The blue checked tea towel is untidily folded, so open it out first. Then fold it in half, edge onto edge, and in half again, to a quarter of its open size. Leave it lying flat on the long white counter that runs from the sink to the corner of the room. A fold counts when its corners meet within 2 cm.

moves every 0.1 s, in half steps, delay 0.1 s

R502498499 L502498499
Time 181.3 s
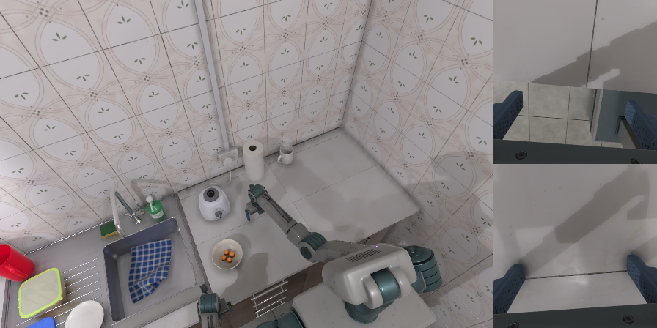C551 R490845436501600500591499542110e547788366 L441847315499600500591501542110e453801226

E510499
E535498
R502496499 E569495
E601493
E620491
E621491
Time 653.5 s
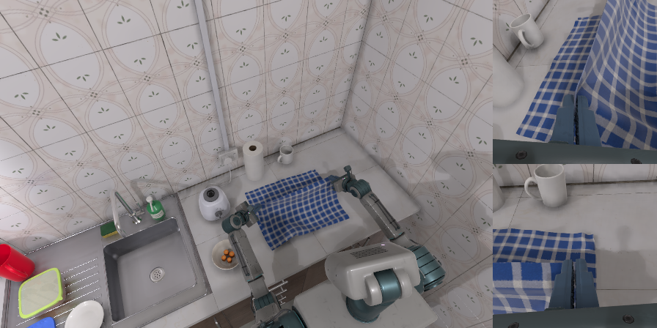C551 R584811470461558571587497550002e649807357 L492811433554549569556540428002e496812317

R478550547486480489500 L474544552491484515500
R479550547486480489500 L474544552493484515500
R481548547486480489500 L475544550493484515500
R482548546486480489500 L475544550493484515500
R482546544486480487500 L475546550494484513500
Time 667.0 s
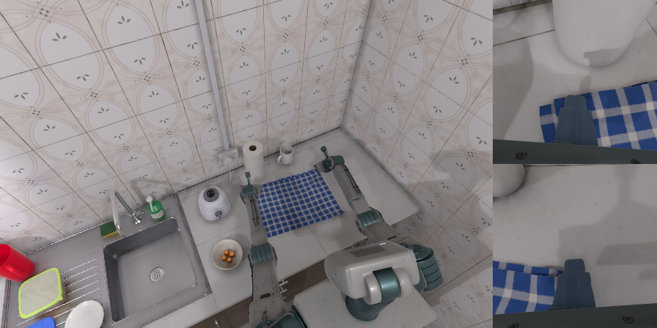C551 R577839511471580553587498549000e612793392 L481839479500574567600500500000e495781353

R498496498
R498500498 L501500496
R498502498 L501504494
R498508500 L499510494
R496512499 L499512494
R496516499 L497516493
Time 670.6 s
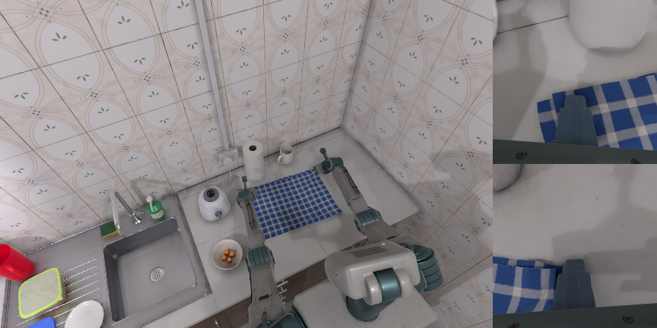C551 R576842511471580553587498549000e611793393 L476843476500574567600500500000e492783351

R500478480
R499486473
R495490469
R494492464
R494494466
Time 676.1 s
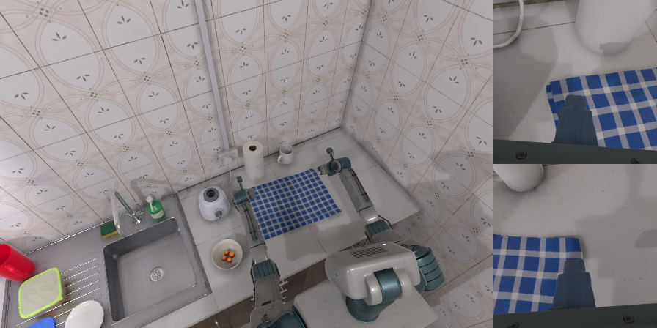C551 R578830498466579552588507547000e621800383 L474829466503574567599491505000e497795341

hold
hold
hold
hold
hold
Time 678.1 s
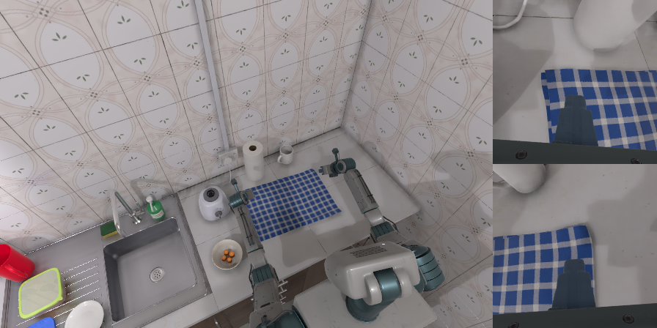C551 R578827492457578545590531532000e628801380 L475825459514572568594468514000e494799336

R499486461472520530500 L504490456494482456500
R499488461473520528500 L506492456492480456500
R498488463471518525500 L506492454490480456500
R500490464471518525500 L508492457490480456500
R498490463471518525500 L510494455490480456500
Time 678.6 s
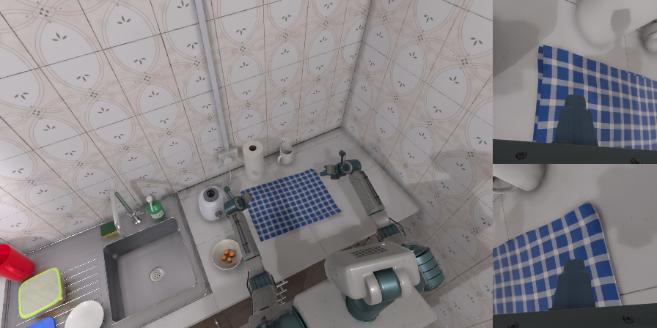C551 R578825485448577537585551512000e634801378 L476823452526570567578444528000e492804330

R498492465471518525500 L510496457487478457500
R498494465470516523500 L510496457485476459500
R500496465470516519500 L510498457483476460500
R500498465468516519500 L509498459482476462500
R500498465469516517500 L511502459480476462500
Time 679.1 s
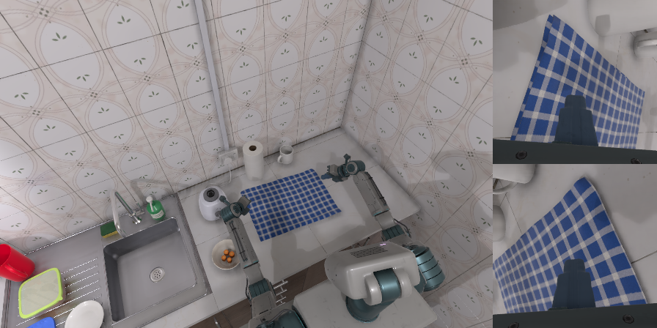C551 R579825478440575529576564491000e638801377 L479823444535567566555429544000e491808325

R498500465467516516500 L511502459480474462500
R498500465467516516500 L511502461478474464500
R498502465467516516500 L511502461478474464500
R498502465467514514500 L513502464478474464500
R498502467467514513500 L513504464478472466500
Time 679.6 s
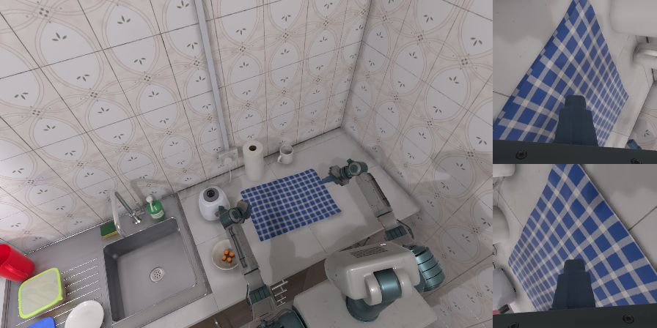C551 R579825472435574519567567468000e641801375 L481824436540566563527425561000e492811320

R499504469466514510500 L511506463477470468500
R499504469466514510500 L510508465477470468500
R499506469466512508500 L510508465477470468500
R500506467466512508500 L512508466477470468500
R498506467466512508500 L510508465477470470500
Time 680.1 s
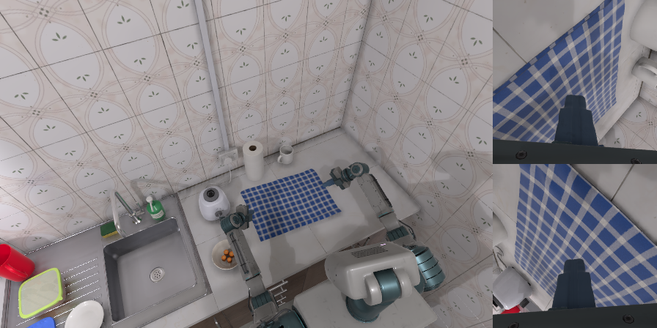C551 R579827466431572507558561446000e642800375 L484826429543566561495434575000e494813315

R498508467466512506500 L512508466477470470500
R497508469466512506500 L512510466477470470500
R500508467467512504500 L514510466477468470500
R500508467465512502500 L514510464477468470500
R500508465465512500500 L515510462477468471500
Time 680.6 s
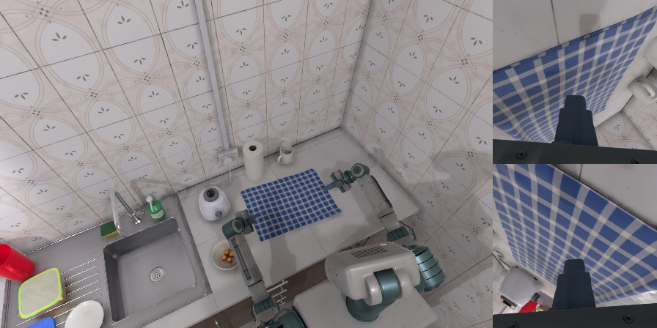C551 R579829461429570497551549429000e642801374 L487828423544566560466450580000e497816309

R500508464465512500500 L517510460477466471500
R498508463466512498500 L517512462477466471500
R498510467465512500500 L518514467477466471500
R497512471466512498500 L517520475477468471500
R498518477468510498500 L516524480478468474500
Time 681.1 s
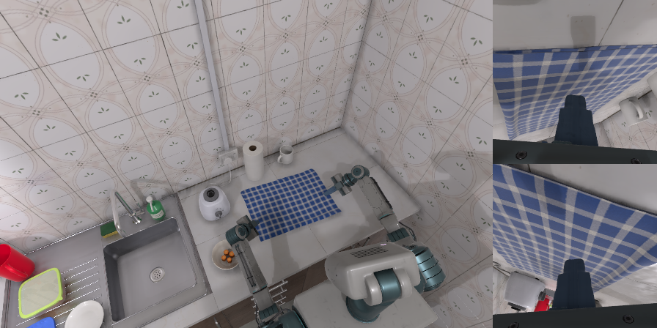C551 R579832455428569486545530416000e642802374 L490831417543567560441471575000e502818304

R498526486474508499500 L514534490481474480500
R499532492 L511536496488480490500
R499526496 L507530497
hold
hold
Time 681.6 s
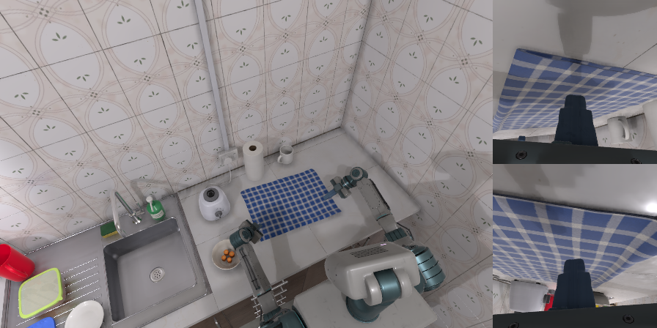C551 R579837453428567481542520411000e639802374 L493837416542569559430483569000e505819302

L498498498500500500500
hold
hold
hold
hold
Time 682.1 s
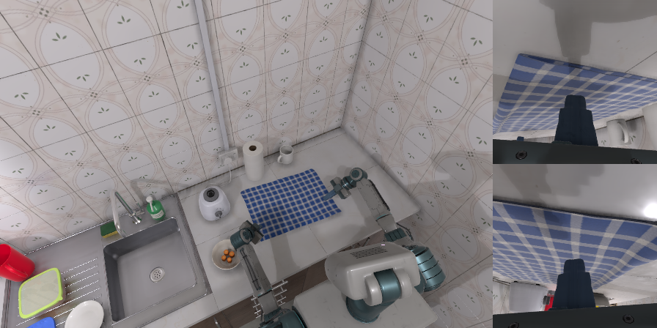C551 R579837453428567481542520411000e639802374 L493837416541569559430483569000e505819302

R501506496 L500506500
R499514496 L500514502
R499522496 L500524502
R498524498 L500526500
R500520498 L500522498
R500516498 L500518498
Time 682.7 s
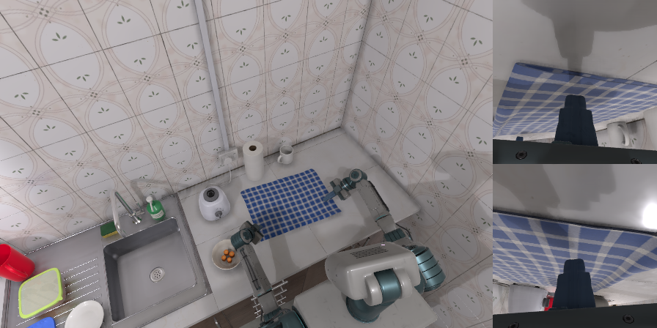C551 R579841453428567481542520411000e638803374 L493841417541569559430483569000e505819301

R500510498 L500512498
L498508498
R498502498 L498504498
R499500496
R502500488500502500500
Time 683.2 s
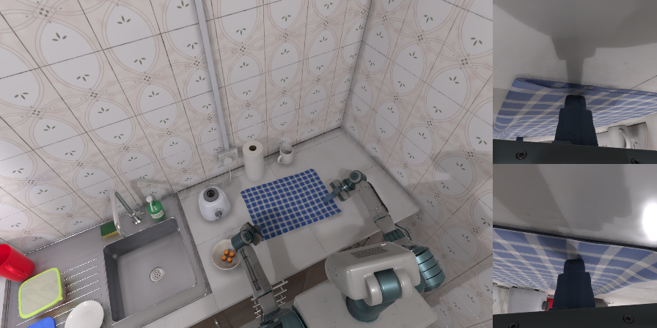C551 R579843453428567481542520411000e638803374 L493843417541569559430483569000e505819301

R505500481 L496500501
R509500473500504500500 L495500503500502500500
R511500470500506500500 L495500505
R513500464500506498500 L495500507
R514500456500508498500 L496502509500502500500
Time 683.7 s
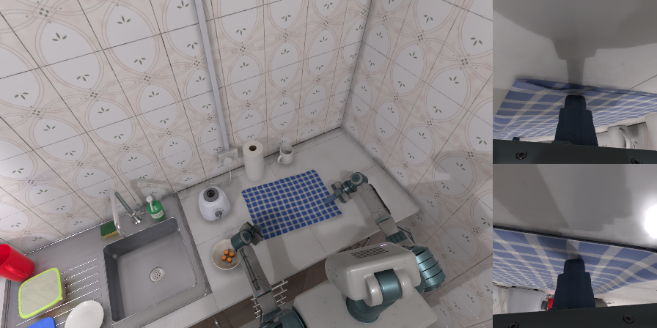C551 R580843449427567483539520410000e642804369 L492843417542569559430483569000e504819302

R513500451500508500500 L496502511500504500500
R513500449500510500500 L496500513
R511500447500510500500 L496500513500504500500
R511500447500510500500 L495500515500504500500
R509500447498510500500 L495500515
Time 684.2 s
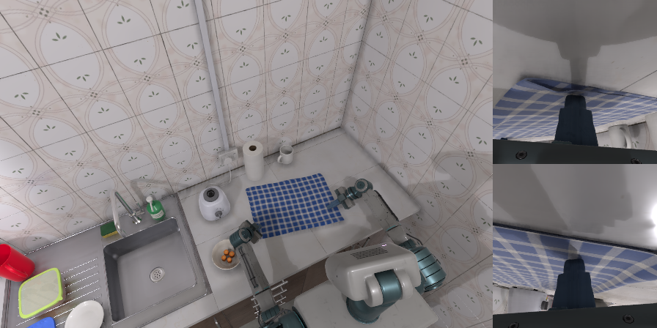C551 R583843440427567488533520408000e651805359 L491843420543569558432483571000e502818305

R507500446498508500500 L495500517500504500500
R505500446498508500500 L495500517
R505500448500508500500 L495500517500504500500
R501498447500510500500 L495500517
R501498449500510500500 L497498518500504500500
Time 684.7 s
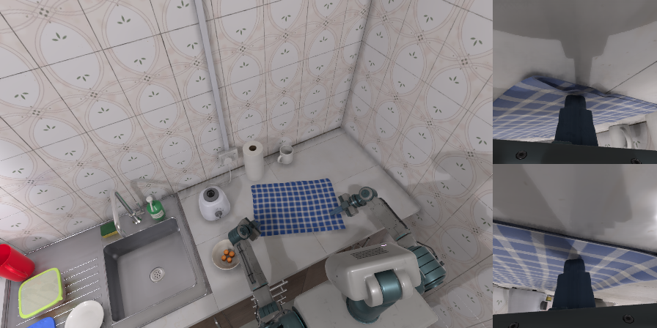C551 R585843431426567492529520406000e660805350 L491843423545569557433483573000e500816308

R499498449500510500500 L497498520
R497498451500510500500 L496500522500504500500
R494500454500510500500 L496500524
R493500460500508500500 L496500524500504502500
R495500471500506500500 L497498518
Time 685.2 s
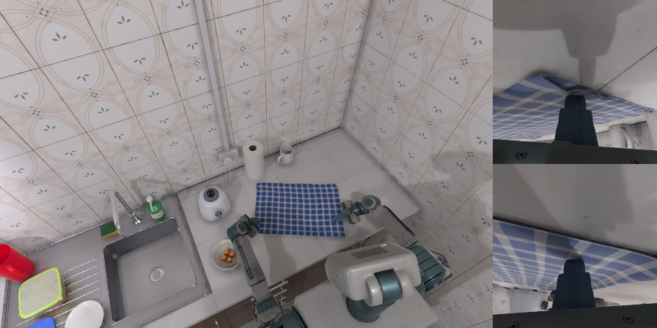C551 R584843423426567497522520404000e666803342 L490843427546569556435483574000e497814313

L498500512
L497500504500500500500
L498500502
hold
hold
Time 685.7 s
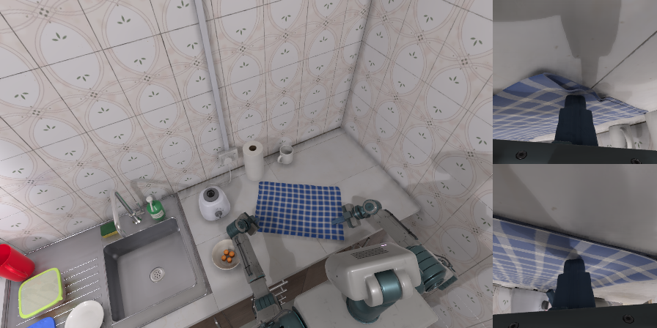C551 R584843420425567498520520404000e667803340 L490843429547569556436483575000e497814314

R497500491 L498500502
R496500487500502498500 L499500508
R492500476500506498500 L497500516500502500500
R487500467500508498500 L498500524
R485500461500510500500 L497500528
R481500458500510500500 L497500530
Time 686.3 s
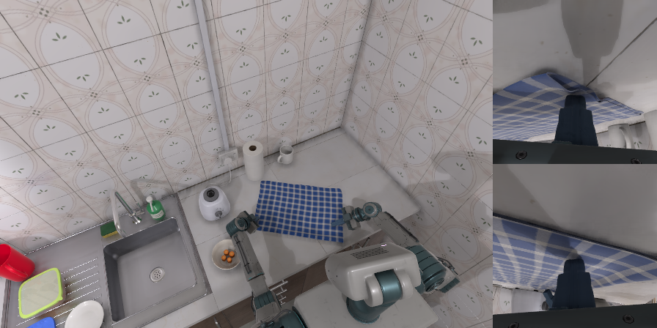C551 R583843416426567501517520403000e668803336 L489843432547569555436483575000e495812317

R479498458 L496500532
R477498457 L498500532
R473498457500498500500 L496500532
R471498456498494500500 L496500532
R469498456498490500500 L496500532500498500500
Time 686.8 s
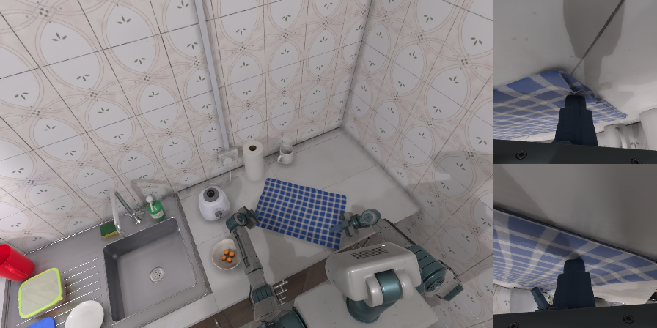C551 R578843407426567502515520403000e668805329 L489843439547569555437483576000e493809323

R469498458500490500500 L496500532
R467500460500488500500 L498500532
R466500462500488500500 L498502532500496502500
R464500461500488500500 L498502532
R462500461500488500500 L499500530
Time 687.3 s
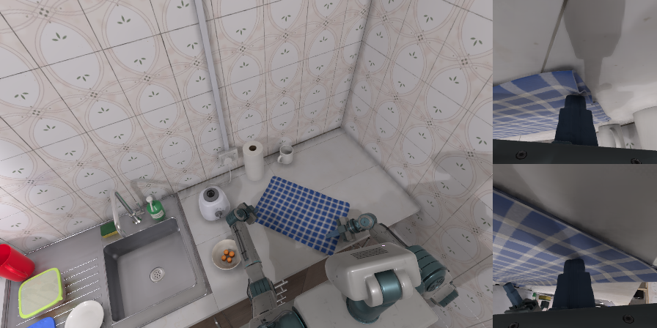C551 R572843400426567496523520405000e662809325 L489843446546569556435483575000e492805328

R460500462500488500500 L499500530
R458498462500488500500 L497500530500498500500
R456498462500488498500 L497500528
R456498460500488498500 L500500524
R454500459500488498500 L502500521500498500500
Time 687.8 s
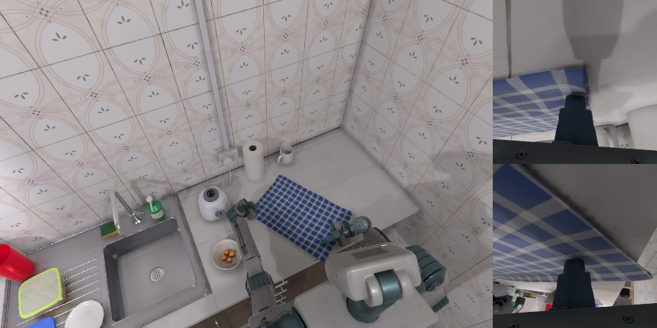C551 R565843393426567491529520406000e653814320 L488843451546569556435484574000e491801333

R455500457500488500500 L503500517
R453500455500488500500 L504500513500496500500
R453500453500488500500 L504500513
R449500452498488500500 L506500511
R449500454498488500500 L506500509
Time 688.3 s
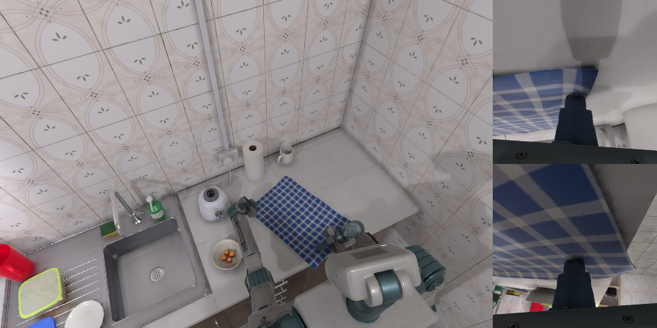C551 R556843385427567485536520409000e641818314 L489843454545569557434484573000e491799336

R454500461498490500500 L505500507
R465500469500492500500 L503500507502498500500
R477500480
hold
hold
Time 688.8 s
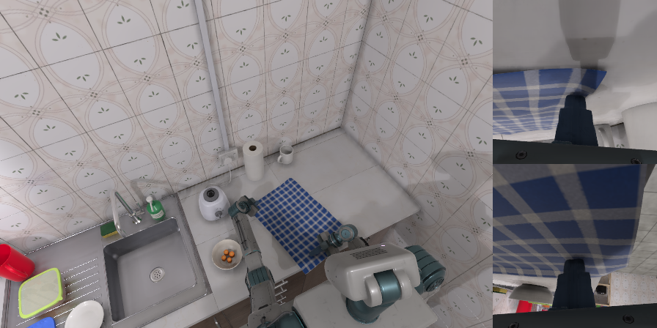C551 R550843379428567482541520411000e631821309 L490843455545569557433483572000e491799337

L502500498
hold
hold
R495500495500498498500 L500500500
R491500492500496498500
R482500487500494500500 L502500502
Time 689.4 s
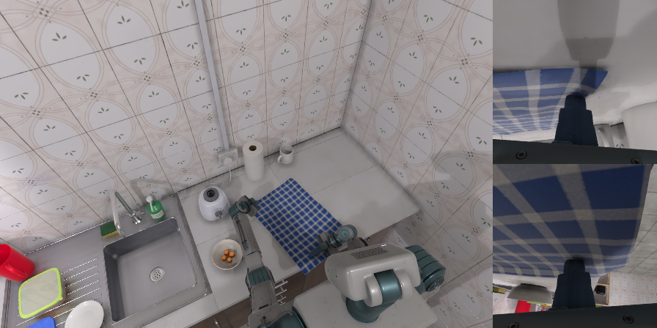C551 R549843379428567481542520411000e630821309 L490843455545569557433483572000e491799337

R475500483500492500500 L501500504
R465500482500492500500 L501500508
R461500481500490500500 L501500508
R459498481500490500500 L498500510
R457498480500490500500 L498500510
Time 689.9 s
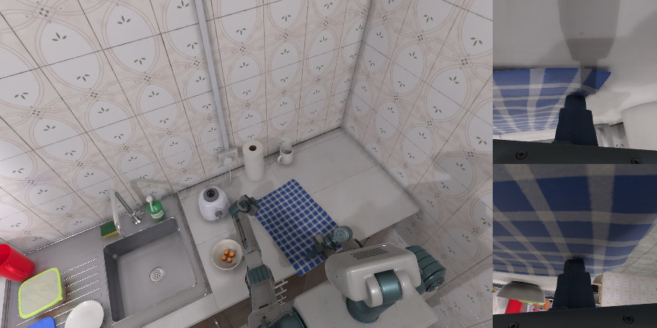C551 R542843375429567477547520414000e620822307 L490843457545569557433483572000e491797338

R457498480500490500500 L500500510
R458500482500490500500 L501500508
R464500486500490500500 L501500508
R470500489500492498500
R477500490500494498500 L499500506
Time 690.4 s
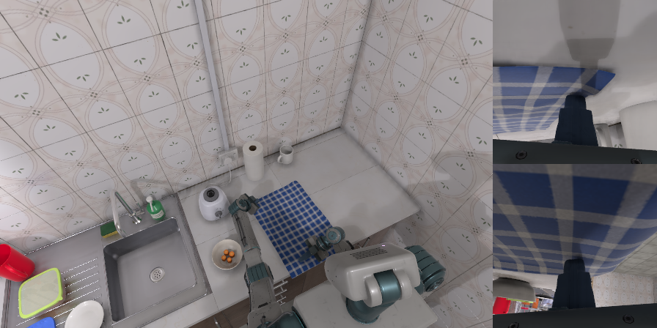C551 R535843372431567473552520417000e609823305 L490843459545569557433483572000e490796340

R483500493
R489500496500498500500 L500500502
hold
hold
hold
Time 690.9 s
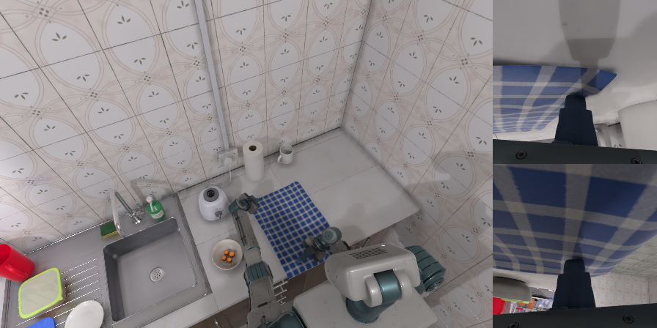C551 R534843372432567472553520418000e605823304 L490843459545569557433483572000e490795340

R501500496 L502500498
R501500494 L503500494
R502500490 L504500491
R502500488 L504500489
R504498487 L504500489
R504498487 L504502489
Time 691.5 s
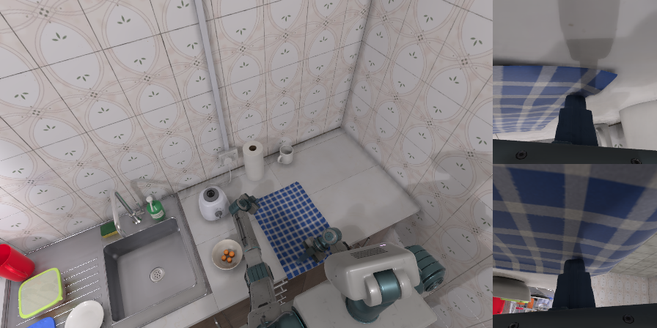C551 R534843370431567472553520418000e605822303 L490843458545568558433483572000e491796339

L503502492
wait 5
R500500500
R500502500
hold
hold
hold
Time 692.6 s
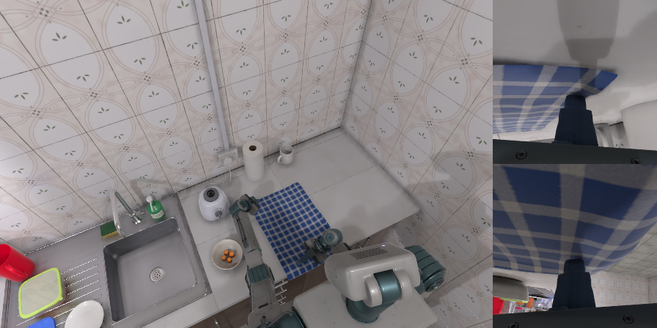C551 R534843370431567472553520418000e606822302 L491843458545568558433483572000e491797339

R502482500500502502500 L499482496
R506462503 L498460489502502498500
R519446509503502507500 L495438471509508497500
R532442514509502508514 L494426444514516498514
R551448521512502510507 L491428411520522500507
R563456525514502511508 L496436386522526500508
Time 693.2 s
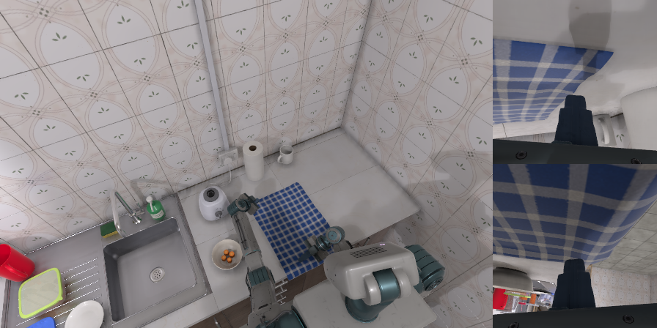C551 R538835372429565474551524418000e613823305 L490834451548565559437479575004e492802332

R570466529516500511500 L502444376526528501500
R568474528519498509496 L507450379528530503496
R566480526521496510500 L516454387530530505500
R563482521523494510508 L521456394531532510500
R564486519525492508500 L525460395531532510500
